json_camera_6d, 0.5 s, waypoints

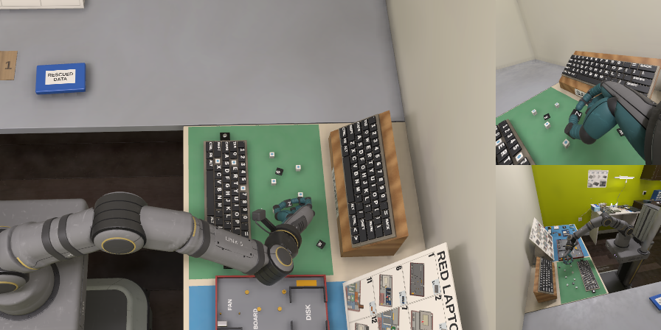R 88 80 1463, -29 -35 89, 93 -31 19, 5, tips 16 25 91, 15 49 92, 5 37 56. Base. Camera 1443, 4 -43 -90
{"arm": {"position": [0.088, 0.080, 1.463], "rotation": [-0.209, -0.886, -0.414, 0.933, -0.308, 0.187], "gripper": 0.005, "thumb": [0.016, 0.025, 0.091], "index": [0.015, 0.049, 0.092], "middle": [0.005, 0.037, 0.056]}, "base": [0.000, 0.000, 0.000]}

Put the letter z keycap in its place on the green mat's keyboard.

{"arm": {"position": [0.030, 0.034, 1.482], "rotation": [-0.455, -0.744, -0.489, 0.686, -0.644, 0.340], "gripper": 0.000, "thumb": [0.016, 0.029, 0.089], "index": [0.016, 0.046, 0.091], "middle": [0.005, 0.037, 0.056]}, "base": [0.000, 0.000, 0.000]}
